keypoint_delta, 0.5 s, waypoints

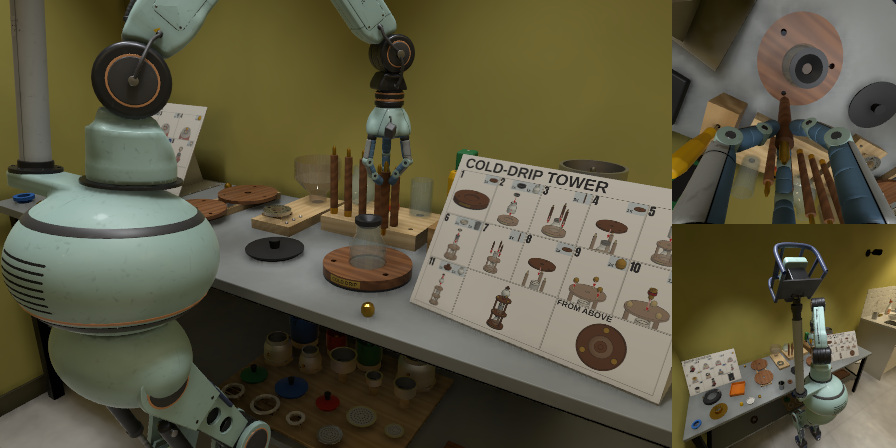R 108 278 1075, 0 100 0, -84 0 54, 14, tips 0 -14 146, 13 8 146, -14 8 146. Base. Camera 473, 0 34 94, 100 0 0

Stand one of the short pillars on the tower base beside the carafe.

R500519500488500508512501492t500513493i485490491m516491491
